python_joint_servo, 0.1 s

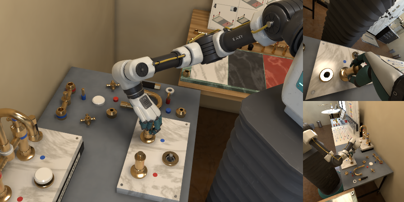R joints -3 45 103 82 -103 -96, 290 -346 88, 0 0 -100, -37 93 0, 23, tips 16 28 124, 24 65 125, 6 65 125, -10 40 61, -21 40 55. Torso joints 453. Base. Camera 701 304 938, -39 -62 -69, -88 46 8
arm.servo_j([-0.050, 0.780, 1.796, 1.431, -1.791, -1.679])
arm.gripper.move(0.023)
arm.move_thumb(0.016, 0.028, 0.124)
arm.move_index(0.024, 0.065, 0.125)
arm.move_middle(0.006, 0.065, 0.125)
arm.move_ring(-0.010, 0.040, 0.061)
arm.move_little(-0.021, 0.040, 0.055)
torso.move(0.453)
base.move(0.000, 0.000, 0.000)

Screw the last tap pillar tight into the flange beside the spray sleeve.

arm.servo_j([-0.055, 0.787, 1.798, 1.436, -1.781, -1.674])
arm.gripper.move(0.008)
arm.move_thumb(0.017, 0.046, 0.118)
arm.move_index(0.022, 0.055, 0.123)
arm.move_middle(0.006, 0.054, 0.121)
arm.move_ring(-0.010, 0.040, 0.059)
arm.move_little(-0.021, 0.040, 0.053)
